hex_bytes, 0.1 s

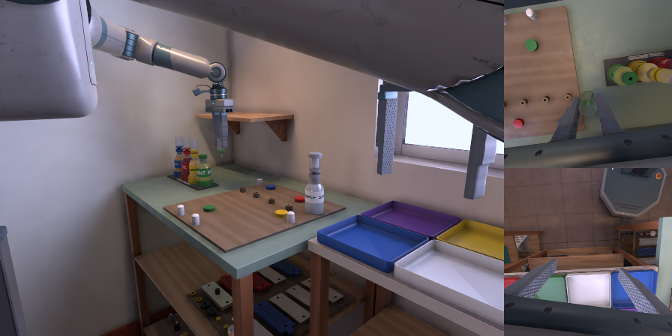R 242 122 441, 0 100 0, -43 0 90, 128. L -122 184 1203, 0 100 0, -61 0 79, 32. Base. Camera 374, -1 23 97, 100 3 0

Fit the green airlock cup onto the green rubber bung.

8008008008008008000008349117D2800800800C90800800800
